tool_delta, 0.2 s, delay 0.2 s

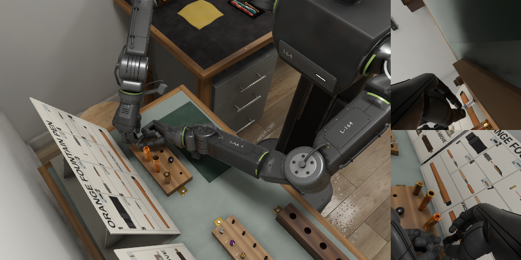R -167 816 563, 5 100 8, -35 9 -93, 17, tips 12 25 104, 20 55 105, 5 54 105, -8 33 52, -18 33 46. L -158 863 567, -89 24 -40, 41 -1 -91, 0, tips 13 -33 105, 13 -47 105, 6 -37 59, -9 -34 52, -18 -34 47. Base. Camera 917, 0 81 58, 100 0 0

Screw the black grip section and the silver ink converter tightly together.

R498503499496500436502t501499500i500500500m501501500r500501504l500500502 L500501502500500500500t499499500i500502500m499500501r500500501l500500501
